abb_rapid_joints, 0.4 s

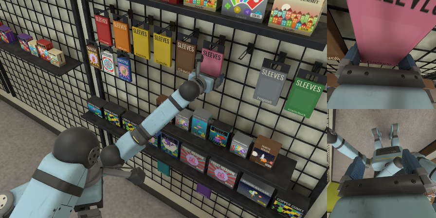R joints 157 0 -113 54 156 -115 55, 432 18 1462, 0 0 -100, 0 -100 0, 94. L joints 100 15 -12 33 -31 -60 31, 877 555 1384, 70 70 -14, 70 -71 0, 87. Torso joints 149. Camera 522 -309 1990, 14 74 -65, 98 -18 0
T_ROB_R: MoveAbsJ [156.9,0.1,-112.8,53.5,156.5,-115.1,55.0], vmax, fine, tool0;
T_ROB_R: g_MoveTo 94.0;
T_ROB_L: MoveAbsJ [100.1,14.5,-12.0,32.6,-30.8,-60.0,31.0], vmax, fine, tool0;
T_ROB_L: g_MoveTo 86.8;
Set_torso [148.9];

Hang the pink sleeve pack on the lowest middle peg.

T_ROB_R: MoveAbsJ [156.9,0.0,-112.8,53.4,156.5,-115.2,54.9], vmax, fine, tool0;
T_ROB_L: MoveAbsJ [99.7,14.2,-11.8,35.8,-30.5,-62.6,29.6], vmax, fine, tool0;
T_ROB_L: g_MoveTo 80.0;
